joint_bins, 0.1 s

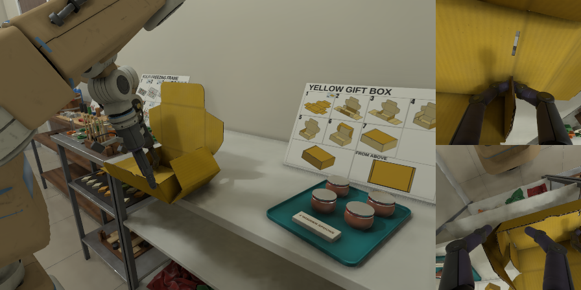R joints 123 -3 -110 114 -67 9 136, 341 -78 885, 22 -7 -97, 36 93 1, 58, tips 0 -37 146, 0 37 147. L joints 101 1 -110 80 -74 -5 91, 475 108 817, 27 8 -96, -22 97 2, 0, tips 0 9 143, 0 -4 144. Torso joints 420. Base. Camera 4 -608 1178, 71 62 -33, 65 -76 -3

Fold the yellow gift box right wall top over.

131 134 127 136 132 123 117 146 128 125 128 128 131 128 128 128 128 128 128 128 128 0 128 128 128 128 128 128 127 128 128 128
